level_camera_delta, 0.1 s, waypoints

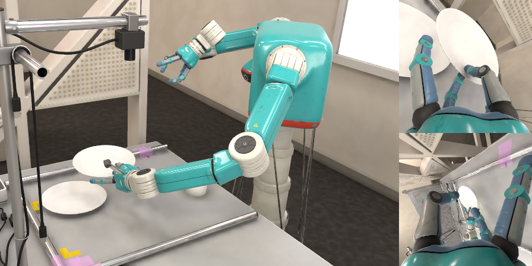R -81 450 1568, -70 71 -13, 62 51 -60, 36, tips 0 -25 123, 96 0 109, 0 25 123, -96 0 109. L -214 698 1267, -53 33 78, -20 -94 26, 0, tips 0 6 122, 75 0 122, 0 -4 122, -76 0 121. Camera 792, 3 39 92, 100 -7 0

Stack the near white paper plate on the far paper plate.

R500500501500500501499t500500500i500500500m500500500r501500500 L480501476499488498500t500486491i500500500m500521485r499500500
